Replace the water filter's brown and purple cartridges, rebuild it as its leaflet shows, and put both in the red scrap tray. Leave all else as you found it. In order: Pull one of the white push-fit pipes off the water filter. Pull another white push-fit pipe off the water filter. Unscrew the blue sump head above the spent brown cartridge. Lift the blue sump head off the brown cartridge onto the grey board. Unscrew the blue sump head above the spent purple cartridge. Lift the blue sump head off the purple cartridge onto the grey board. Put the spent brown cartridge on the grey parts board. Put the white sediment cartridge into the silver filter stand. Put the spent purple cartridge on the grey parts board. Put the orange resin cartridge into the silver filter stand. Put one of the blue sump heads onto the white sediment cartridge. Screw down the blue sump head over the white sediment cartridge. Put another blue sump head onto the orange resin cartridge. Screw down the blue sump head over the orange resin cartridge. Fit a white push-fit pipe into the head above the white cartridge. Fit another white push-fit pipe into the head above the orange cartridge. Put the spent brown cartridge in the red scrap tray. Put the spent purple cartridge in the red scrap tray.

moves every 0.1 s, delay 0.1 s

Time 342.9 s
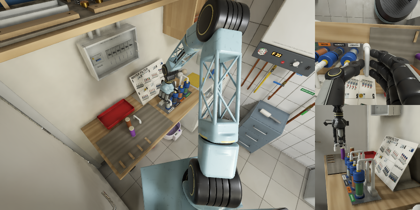C552 R519702429499600498430498429008t500482675i530513678m500513678r470515678e547544362

R497493558498501501500
R498500555498501501500
R498507540
R499512523500501500500
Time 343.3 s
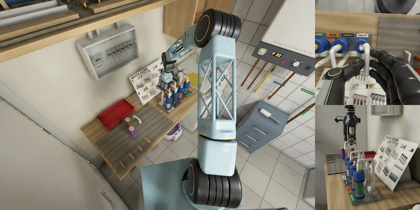C552 R518698451498600494429494430008t500482675i530513678m500513678r470515678e549553370

R499510509
R500505503
hold
hold
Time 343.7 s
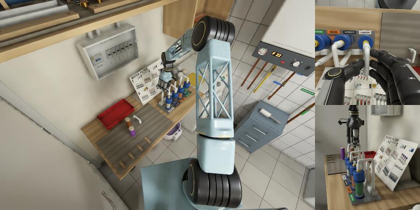C552 R517702455498600494428494431008t500482675i530513678m500513678r470515678e548559374

hold
R501503499500500501500
R502506499
R503508499
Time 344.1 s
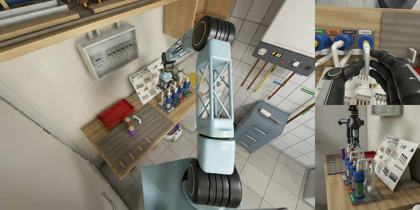C552 R518703455497600494428494431008t500482675i530513678m500513678r470515678e549559374

R502508500499499500500
R500509500m500493497r500497499
R500509500
R500506500
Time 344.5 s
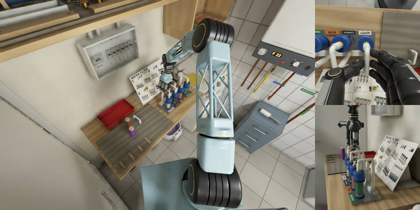C552 R518706454497600493429493430008t500482675i530513678m500513678r470515678e549562376

hold
hold
hold
Rt500513495i500494497m500491496r500494498
Rt500520491i500489495m500486494r500490496
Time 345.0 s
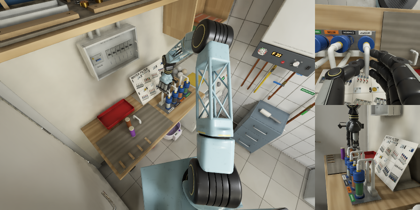C552 R518707454497600493429493430007t500482675i530512678m500513678r470515678e549563376

R500501500t500523489i500488495m500485493r500489496
R500503500
R500504500t500522490
R500504500
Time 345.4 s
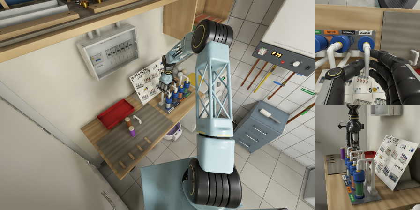C552 R518708455497600493429493430006t500483675i530512678m500512677r470514677e549563377

R500504499
R500505499
R500505500
R500504500
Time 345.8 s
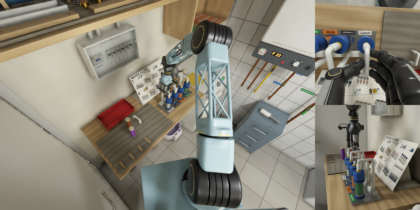C552 R518710455497600493429493430006t500483675i530512678m500512677r470514677e549564377

R500504500
hold
hold
R500502500
R500500500
R500499500
R500497500
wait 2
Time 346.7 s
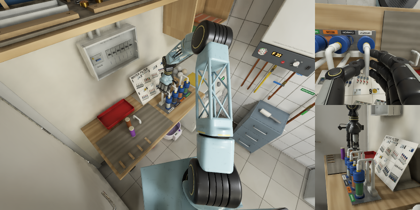C552 R518709454497600493429493430006t500483675i530512678m500512677r470514677e549564377

hold
Rt500511496i500494498m500492497r500495498
Rt500501500i500499500m500499500r500499500
Rt500499500i500501500m500501500r500501500
hold
Rt500500499i500501499m500500499r500501499
Rt500500499m500501499
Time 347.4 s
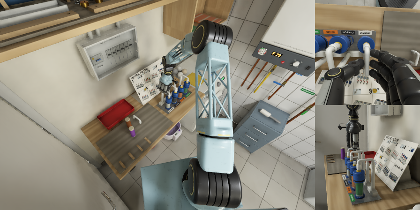C552 R518709454497600493429493430011t500480676i530514678m500515678r470516677e549564377

Rt500496499i500505499m500505499r500505499
Rt500490500i500511500m500512500r500509501
Rt500487500i500513500m500513500r500512501
Rt500492501i500510501m500509501
hold
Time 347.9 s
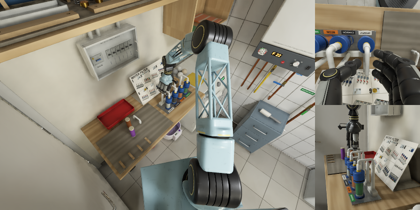C552 R518709455497600493429493430032t500471675i530525678m500526677r470526678e549564377

hold
R500494500i500501500
R500483500
R493474495
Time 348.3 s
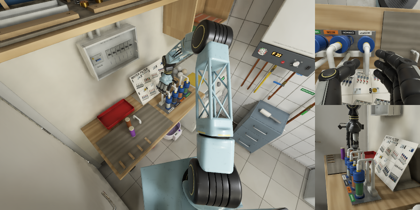C552 R518707454497600493429493430036t500469676i530528678m500528678r470529678e549563377

R481470486500500501500
R465478476500499501500
R454491469499498501500
R447505464499498501500
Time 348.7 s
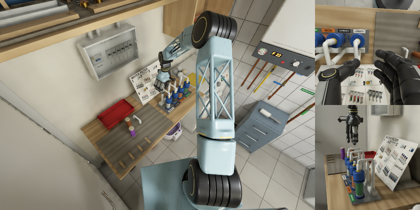C552 R506698447496600494430493429036t500469676i530528678m500528678r470529678e545554371

R446514463499498502500
R447519464499498502500e469499498
R448522464499498502500e468503500
R448523464499498501500
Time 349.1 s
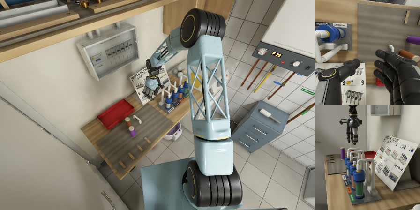C552 R487704434494600493432491428036t500469676i530528678m500528678r470529678e536553370

R448523464499498501500
R449523464499498502500
R449525465500498502500
R457532470500498502500
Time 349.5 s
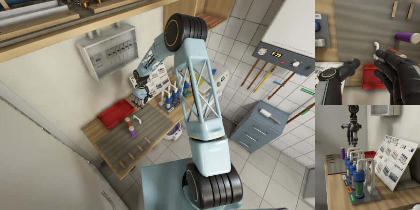C552 R463715417493599491434489426036t500469676i530528678m500528678r470529678e519557370

R469542479
R484545489
R495538496
R500523499
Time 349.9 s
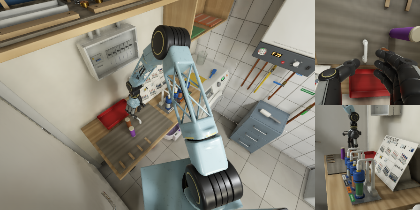C552 R455730411492599491435488425036t500469676i530528678m500528678r470529678e511565373

R501510500
hold
hold
R500499500
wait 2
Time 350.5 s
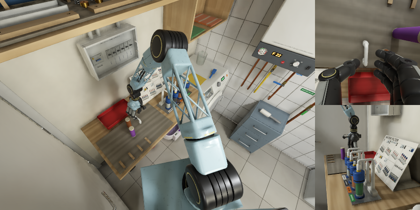C552 R455734412492599491435488425036t500469676i530528678m500528678r470529678e510570375

R499510499499499500500t500504500i500496500m500496500r500497500
R499520499498499501500t500505500i500495500m500495500r500495500
R500527500t500505500i500495500
R500526501t500503499i500499500m500499500r500499500
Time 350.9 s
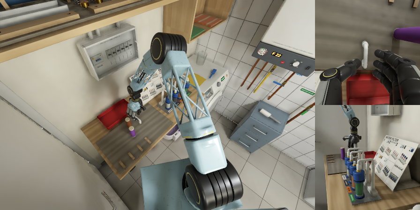C552 R454739411491599489436486425029t500472676i530525678m500525678r470525678e510573377

R500520499t500508498i500496499m500496499r500496499
R500514499t500502500i500499500m500499500r500499500
R501508499t500505498i500497499m500497499r500497499
Rt500498501i500501501m500501501r500500501
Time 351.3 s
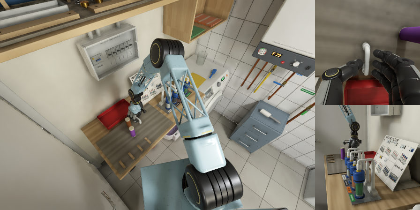C552 R454747411491599489436486425022t500477675i530522678m500522678r470523678e509580380

R500500500
Ri500501500m500501500
hold
Rt500503500i500496500m500496500r500496500
Rt500505500i500495500m500495500r500494500
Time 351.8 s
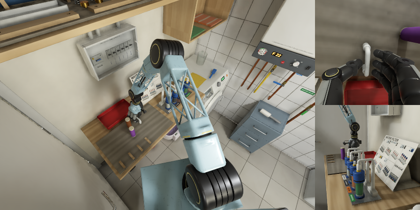C552 R454747411491599489436486425023t500476676i530523678m500522678r470523678e508581380

Rr500494500
Rt500505500i500495500m500495500r500494500
Rt500505500i500495500m500495500r500494499
Rt500505500i500495500m500495500r500494499
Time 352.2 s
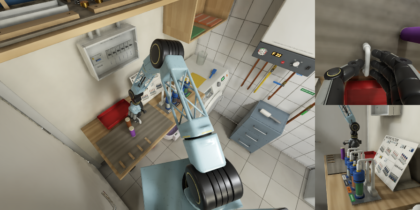C552 R454747411491599489436486425012t500481676i530517678m500517678r470516679e508580380

Rt500499500i500499500m500495500r500499500
Rt500502499i500499499m500499499r500499499
Rt500506498i500497499m500499499r500497499
Rt500509496i500496498m500498498r500496498
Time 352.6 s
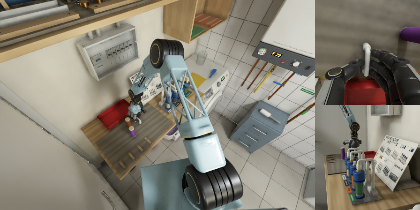C552 R454747411491599489436486425010t500481676i530515678m500514678r470514678e508580380

R500499500m500497499
R500498500t500508497m500496499
R500496500500501500500i500496499
R500493500r500495499
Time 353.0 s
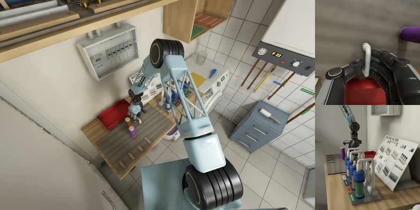C552 R454747411491599489436486425008t500483675i530515678m500515678r470514678e509580380

R500489500
R501485500
R501487500
hold
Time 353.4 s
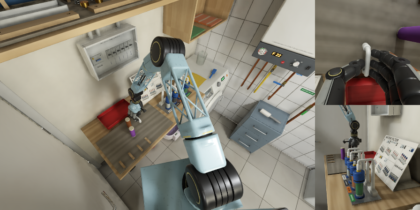C552 R455742411491599490435486425008t500483675i530515678m500515678r470514678e510576379

hold
hold
hold
R500482500
